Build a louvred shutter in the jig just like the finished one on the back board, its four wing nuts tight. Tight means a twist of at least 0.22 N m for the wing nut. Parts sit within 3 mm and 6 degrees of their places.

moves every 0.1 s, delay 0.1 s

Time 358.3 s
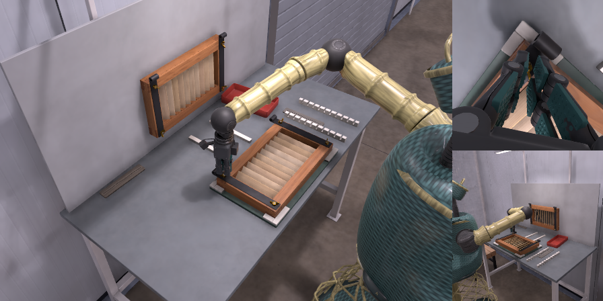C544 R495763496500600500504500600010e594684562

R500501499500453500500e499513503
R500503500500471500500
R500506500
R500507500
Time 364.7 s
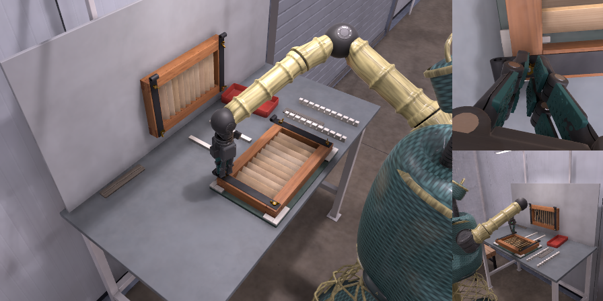C544 R495764496500600501570500428010e593665553

R500500501500450500500e501519511
R500500501500449500500
R500500499500449500500e501517509
R500500499500449500500e501518509
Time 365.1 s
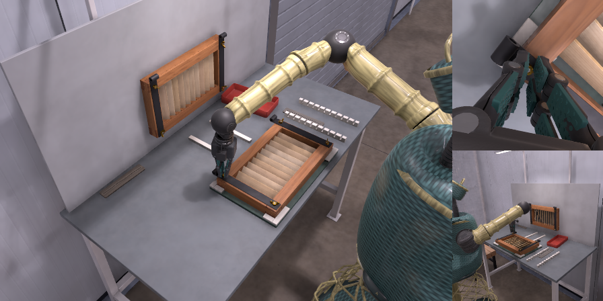C544 R495764496500600500600500498010e594673557

R500501500500449500500e501517508
R500500501500450500500e501515507
R500500500500449500500e501516507
R500500499500449500500
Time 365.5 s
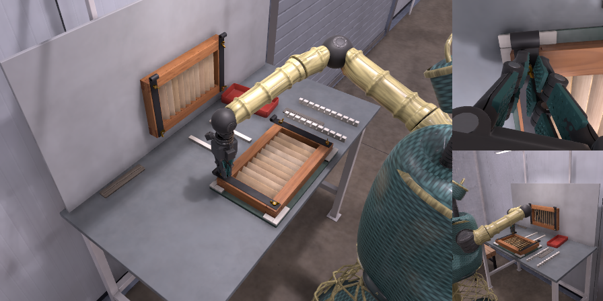C544 R495764496500600500573500569010e594680561

R500501499500449500500e500512504
R500500500500449500500e500515505
R500500500500453500500
R500503500500471500500e499510502
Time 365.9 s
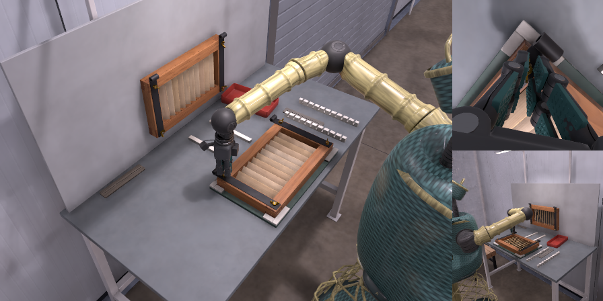C544 R495764496500600499504501600010e595685562

R500505499
R500507500500499500500
R500507500500503500500
R500505500500521500500
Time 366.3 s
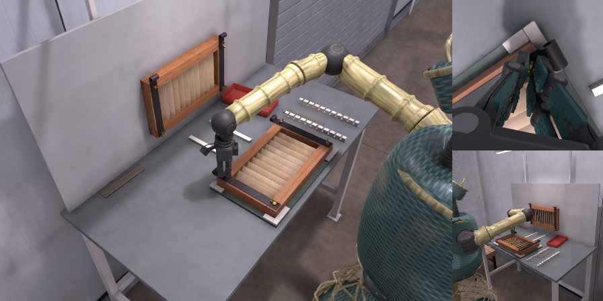C544 R495767496500600499502501600009e594688563

R500503500500540500500e500492498
R500502500500548500500
R500502500500549500500e499490496
R500501500500550500500
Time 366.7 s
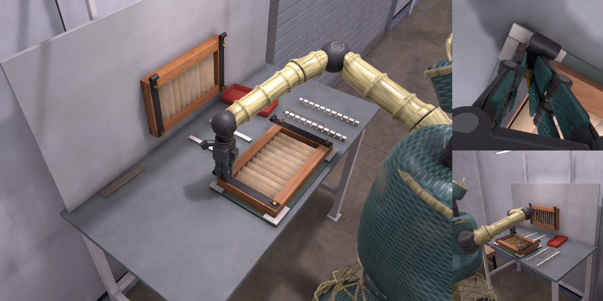C544 R495767496500600500559500581020e594683561

R500501500500550500500e499488495
R500500500500551500500
R498499503500551500500e499486494
R498499504501552500500e499487494
